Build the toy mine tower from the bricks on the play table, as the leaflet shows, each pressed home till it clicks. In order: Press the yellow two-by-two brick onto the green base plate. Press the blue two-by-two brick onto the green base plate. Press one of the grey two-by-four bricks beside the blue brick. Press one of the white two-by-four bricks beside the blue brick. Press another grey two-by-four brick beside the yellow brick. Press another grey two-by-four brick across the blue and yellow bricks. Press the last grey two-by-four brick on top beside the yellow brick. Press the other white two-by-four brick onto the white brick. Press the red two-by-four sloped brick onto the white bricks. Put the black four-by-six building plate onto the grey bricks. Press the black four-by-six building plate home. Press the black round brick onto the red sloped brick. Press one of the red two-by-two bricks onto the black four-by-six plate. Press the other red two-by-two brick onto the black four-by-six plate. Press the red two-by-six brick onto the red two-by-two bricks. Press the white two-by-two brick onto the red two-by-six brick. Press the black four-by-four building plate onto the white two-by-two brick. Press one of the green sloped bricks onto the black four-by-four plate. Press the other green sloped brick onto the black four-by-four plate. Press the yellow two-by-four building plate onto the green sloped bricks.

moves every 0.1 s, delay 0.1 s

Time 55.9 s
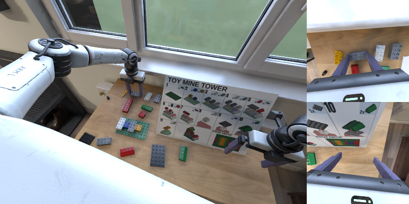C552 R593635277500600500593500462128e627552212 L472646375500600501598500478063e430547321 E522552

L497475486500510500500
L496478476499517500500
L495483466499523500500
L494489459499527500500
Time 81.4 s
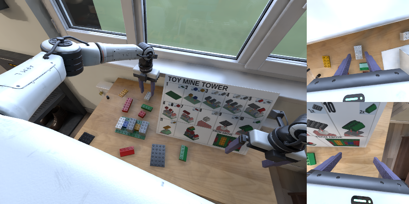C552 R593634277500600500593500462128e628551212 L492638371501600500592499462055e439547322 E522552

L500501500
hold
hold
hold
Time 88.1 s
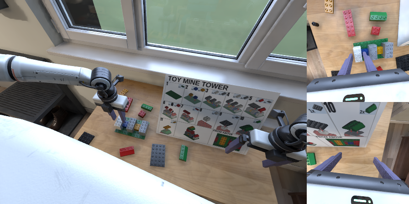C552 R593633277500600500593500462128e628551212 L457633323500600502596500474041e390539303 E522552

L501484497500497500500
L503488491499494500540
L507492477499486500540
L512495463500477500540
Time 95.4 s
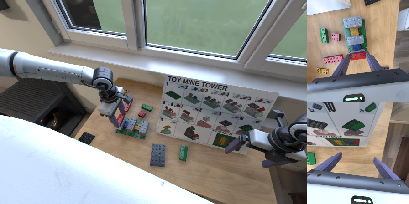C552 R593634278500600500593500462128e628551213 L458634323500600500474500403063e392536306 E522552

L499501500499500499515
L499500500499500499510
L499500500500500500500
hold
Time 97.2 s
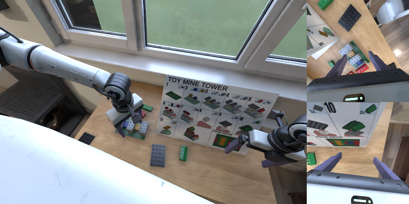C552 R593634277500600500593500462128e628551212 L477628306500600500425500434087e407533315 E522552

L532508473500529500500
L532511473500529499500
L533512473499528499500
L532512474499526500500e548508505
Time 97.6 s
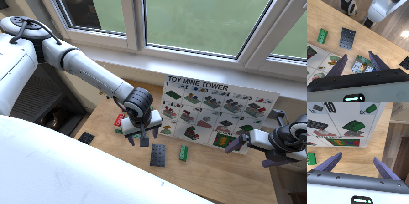C552 R593633277500600500593500462128e628551212 L491631294500600500404500473087e428536322 E522552

L528512477500522500500e544506502
L519513483500515499500
L511513491500509499500
L505508497500505499500
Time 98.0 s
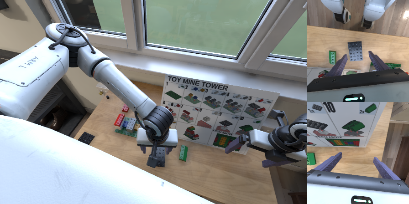C552 R593634277500600500593500462128e627551212 L503637284499600500400499506087e446540323 E522552

hold
hold
hold
hold
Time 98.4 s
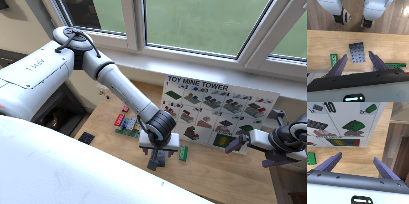C552 R593634277500600500593500462128e628551212 L504639283500600500401500510087e448541323 E522552

hold
L500500501
hold
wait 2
L500508499
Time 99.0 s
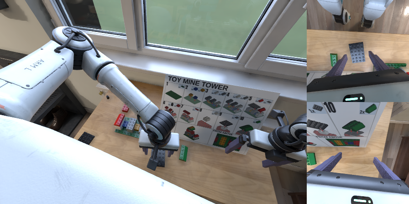C552 R593634277500600500593500462128e628551212 L504639283500600500401500510087e448541323 E522552

L501516499
L501517500
L500514500
L499508500
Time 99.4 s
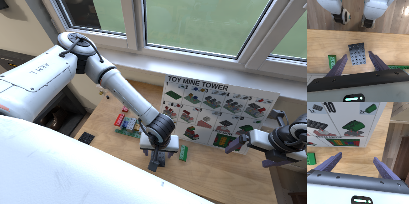C552 R593634277500600500593500462128e628551212 L505644283500600500401500510087e449545322 E522552

L500503500
hold
L500500500500500500464
hold
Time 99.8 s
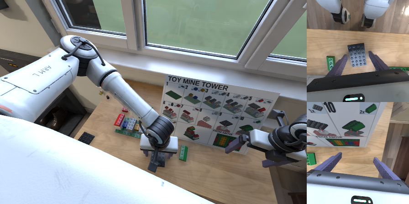C552 R593634277500600500593500462128e628551212 L505646283500600500401500510087e449546322 E522552

hold
hold
hold
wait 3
L500490501500499500500
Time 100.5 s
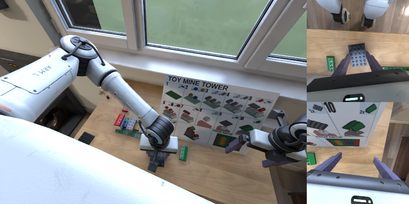C552 R593634277500600500593500462128e628551212 L504646283500600500401500510063e449546322 E522552

L498479503500496500500
L494475507500490500500
L490475512499483501500
L486476517499476501500
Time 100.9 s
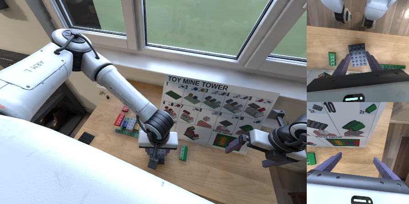C552 R593634277500600500593500462128e628551212 L503639285500600500400500502063e445542323 E522552

L482478521500473500500
L481486524501472500500
L483494525500471501500
L484499524500471501500e475497496
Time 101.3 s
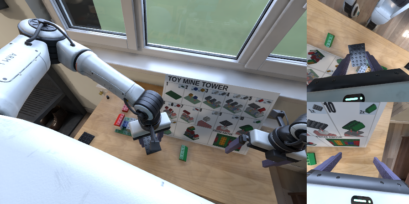C552 R593634277500600500593500462128e628551212 L496630294500600500407500463063e431537323 E522552

L484502523500471500500e476497495
L484503522501471500500
L484502523501472500500
L485502523500472500500
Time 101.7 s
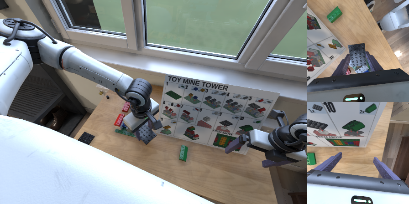C552 R593634277500600500593500462128e628551212 L489630304500600499433500426063e420536320 E522552

L486503522500474500500
L488502518501479501500
L490502513501484501500
L493504508500491500500
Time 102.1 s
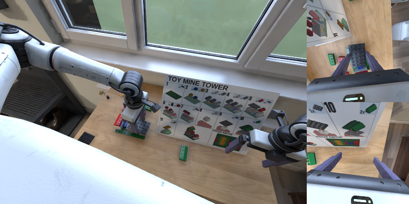C552 R593634277500600500593500462128e628551212 L483631314500600500466500406063e413537318 E522552

L497506504
L499504501500499500500
hold
hold
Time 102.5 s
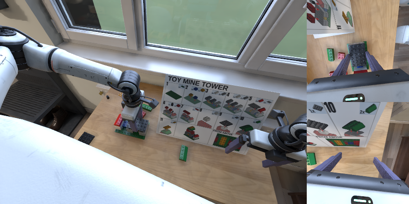C552 R593634277500600500593500462128e628551212 L481633316500600500475500403063e411538317 E522552

L500501500
L499503500
hold
hold
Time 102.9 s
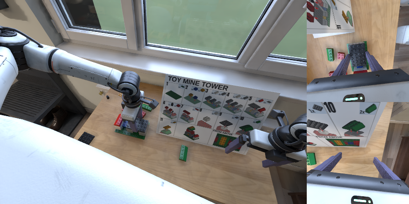C552 R593634277500600500593500462128e628551212 L481634316500600500475500403063e411538317 E522552

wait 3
L500502500
L500503501
hold
L500501502
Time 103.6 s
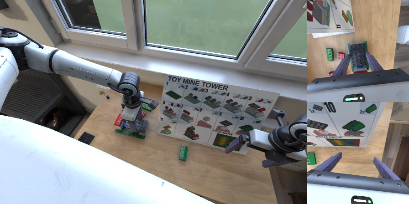C552 R593634277500600500593500462128e628551212 L481634316500600500475500403063e411539317 E522552

L499501500
L498501498
L499501497
L501501498
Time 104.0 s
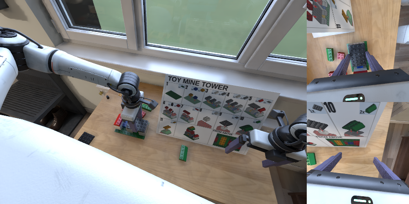C552 R593634277500600500593500462128e628551212 L480634316500600500475500403063e411539317 E522552

L502501500
L502501502
L501501503
L499501502
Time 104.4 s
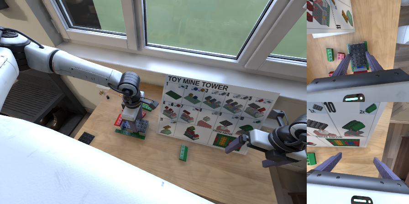C552 R593634277500600500593500462128e628551212 L481634316500600500475500403063e411539317 E522552

hold
L499502499
L500503498
L500506498
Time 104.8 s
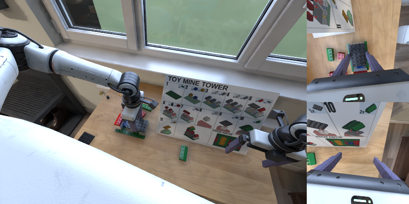C552 R593634277500600500593500462128e628551212 L481634317500600500475500403063e411539317 E522552

L500508498
L500509498
L500510498
hold
hold
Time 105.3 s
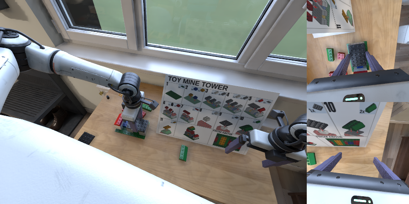C552 R593634277500600500593500462128e628551212 L481635317500600501474501403063e411539317 E522552

L499505498
L499501498e499497500
L501500498
L503500498
L503500499
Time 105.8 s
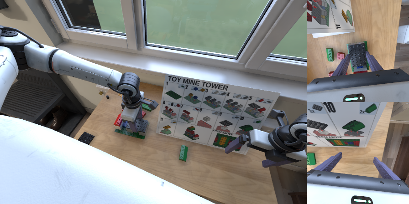C552 R593633277500600500593500462128e628551212 L481634316500600500475500403063e411538317 E522552

L502500500
L501501501
L500501502
L499501502
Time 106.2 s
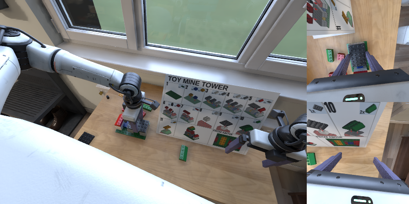C552 R593633277500600500593500462128e628551212 L482634316500600500475500403063e412538318 E522552

L497501501
L497501499
L499501498
hold
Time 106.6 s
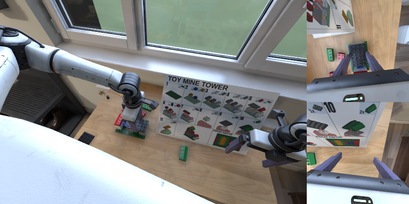C552 R593633277500600500593500462128e628551212 L481634316500600500475500403063e412538317 E522552

L501501499
L501502500
L501504500
L501506500
L502508501
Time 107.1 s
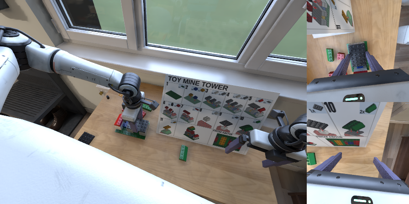C552 R593633277500600500593500462128e628551212 L481635316500600500475500403063e412538317 E522552

hold
L501508500
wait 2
L500504501
L500500501500500499514
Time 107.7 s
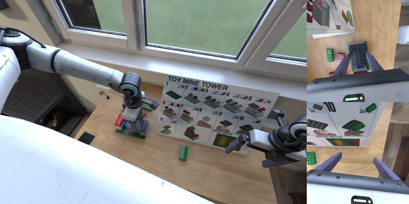C552 R593634277500600500593500462128e628551212 L481635317500600500475500403063e412539318 E522552

L500499501500500499510
hold
hold
L501498500
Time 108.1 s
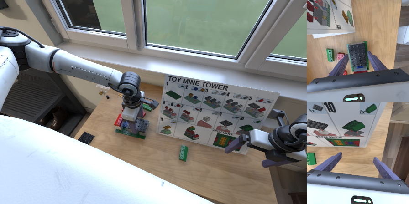C552 R593633277500600500593500462128e628551212 L481634316500600500475500403073e412538317 E522552

L501491499
L501485499
L501490501
L500498501
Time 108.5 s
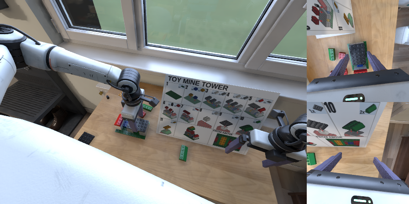C552 R593633277500600500593500462128e628551212 L482630316501600500475500403073e411537317 E522552

hold
hold
L500500500500500500464
hold
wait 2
